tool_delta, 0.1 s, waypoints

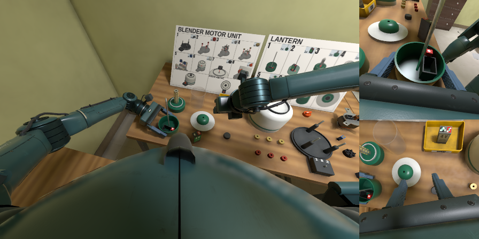R 171 411 331, -2 88 47, 100 0 4, 55. L -48 524 332, 84 38 -38, -41 0 -91, 91. Base. Head 0 55. Camera 551, 0 82 57, 100 0 0

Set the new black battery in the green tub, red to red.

R474473482505499490500 L500500500500500500490 B499500500 E500497
